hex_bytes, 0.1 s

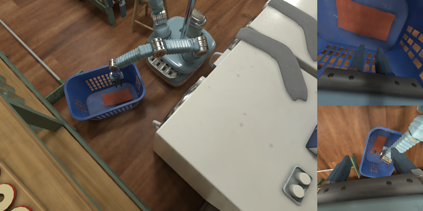R -199 648 793, 0 100 0, 74 0 -67, 94. L -267 1139 574, -5 99 -15, 93 10 36, 28. Camera 1371, 5 94 33, 100 -5 0

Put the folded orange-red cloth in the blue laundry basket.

80080080080080080000084D78F7078428027F9B31
